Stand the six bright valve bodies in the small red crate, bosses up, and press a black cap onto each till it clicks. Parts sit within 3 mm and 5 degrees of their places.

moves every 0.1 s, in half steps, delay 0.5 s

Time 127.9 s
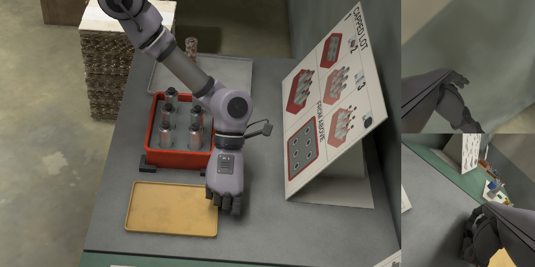C544 R525736436500600500493500400006t515530607i522559609m505544566r489540559l473538554e469640492 L597682659500600500400500508096t515512623i526395624m505394625r484394622l460398603e494632646

hold
hold
R500492500
R499478502
R498456504500496500500
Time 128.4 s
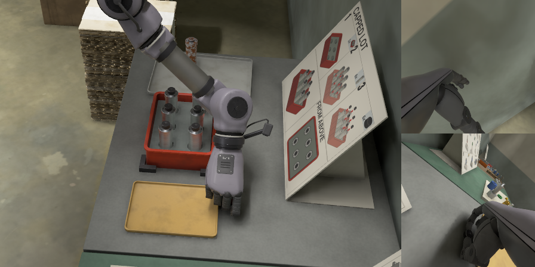C544 R525736436500600500493500400007t515530608i522559609m505545563r488542557l472539552e468640492 L597682659500600500400500508096t515512623i526395624m505394625r484394622l460398603e494632646

R497436507500488500500
R493416521500468500500
R490406535500448500500
R484416552500436500500
R482432562500430500500
R481452570502428501500
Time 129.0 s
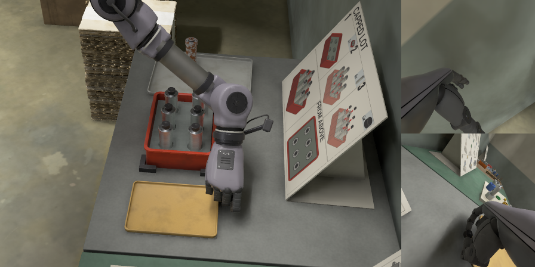C544 R525730437500600500495500400007t515530608i522559609m505545562r488542557l472539552e460642491 L597682659500600500400500509096t515512623i526395624m505394625r484394622l460398603e494632646

R480466572502428501500
R479478574503428499500
R478486576501428498500
R478492577501428498500
R479498580503426499500
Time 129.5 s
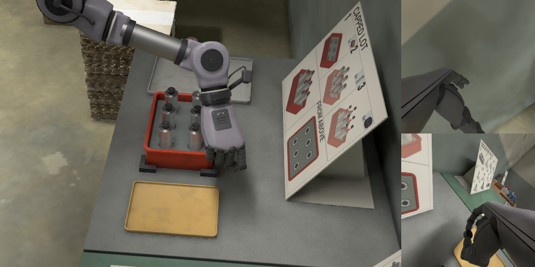C544 R522710449499600499543500410007t515530608i522559609m505545562r488542557l472539552e432642493 L597682659500600500400500509096t515512623i526395624m505394625r484394622l460398603e494631646

R478500582502426501500
R477502584502426501500
R475504589503428499500
R473506599503430499500
R475510594503442499500
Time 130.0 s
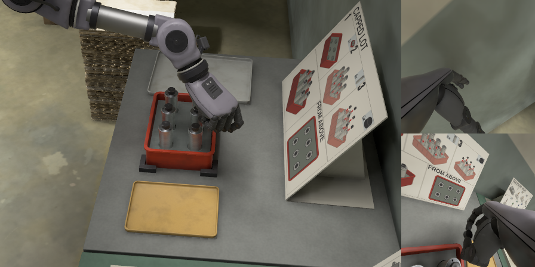C544 R517705468500600499588500452007t515530608i522559609m505545562r488542557l472539552e417639497 L597682659500600500400500509096t515512623i526395624m505394625r484394622l460398603e494631646

R479514580503458499500
R486520548502476501500
R494520524502490501500
R500514504
hold
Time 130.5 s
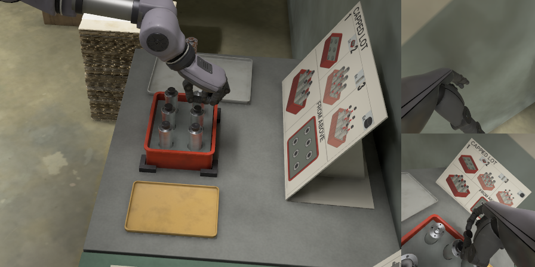C544 R511706491500600499599500513007t515530608i522559609m505545562r488542557l472539552e411637505 L597682659500600500400500509096t515512623i526395624m505394625r484394622l460398603e494632646

hold
hold
R502502501
R501504503
R501506503
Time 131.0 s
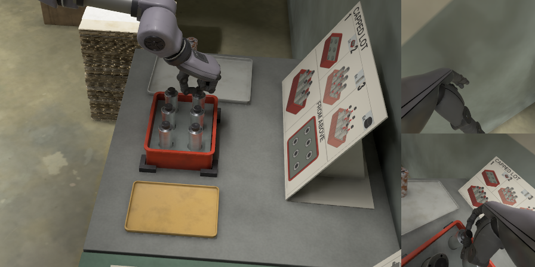C544 R508710500500600500596500528007t515530608i522559609m505545562r488542557l472539552e411638510 L597682659500600500400500508096t515512623i526395624m505394625r484394622l460398603e494632646

R499506502
R500508500
R500510500
R500510500t502504499i500496499r500501499l500501499
R500508500
Rt501505498
